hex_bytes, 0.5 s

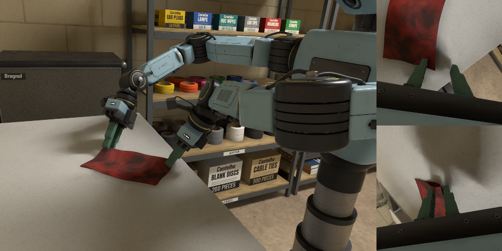R -206 346 746, -23 77 -59, 27 64 72, 18. L -16 344 686, -45 88 18, 36 -1 93, 46. Camera 370, 2 34 94, 100 -6 0

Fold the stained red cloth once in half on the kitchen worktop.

82881F52751A7F67F795890A8F265A80080080094F
